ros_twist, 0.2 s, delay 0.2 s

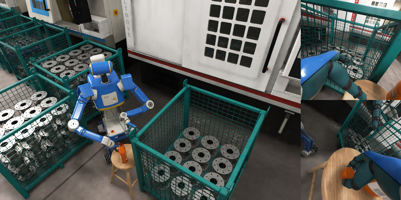R 519 -69 470, 0 0 -100, 19 98 0, 31, tips 16 21 124, 24 67 125, 5 66 125. L 516 90 605, 74 -33 -58, -41 -91 0, 96, tips 15 12 123, 21 -106 124, 4 -106 125. Base. Camera 1862 -199 2148, -73 27 -63, 39 92 -6

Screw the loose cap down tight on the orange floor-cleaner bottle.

right_twist: {linear: {x: 0.011, y: 0.001, z: 0.210}, angular: {x: -0.03, y: -0.03, z: 0.40}}
right_gripper: {position: 0.016}
right_thumb: {thumb_x: 0.000, thumb_y: 0.000, thumb_z: 0.000}
right_index: {index_x: 0.000, index_y: 0.000, index_z: 0.000}
right_middle: {middle_x: 0.000, middle_y: 0.000, middle_z: 0.000}
left_twist: {linear: {x: 0.000, y: 0.000, z: 0.000}, angular: {x: 0.00, y: 0.00, z: 0.00}}
left_gripper: {position: 0.096}
left_thumb: {thumb_x: 0.000, thumb_y: 0.000, thumb_z: 0.000}
left_index: {index_x: 0.000, index_y: 0.000, index_z: 0.000}
left_middle: {middle_x: 0.000, middle_y: 0.000, middle_z: 0.000}
cmd_vel: {linear: {x: 0.000, y: 0.000}, angular: {z: 0.00}}
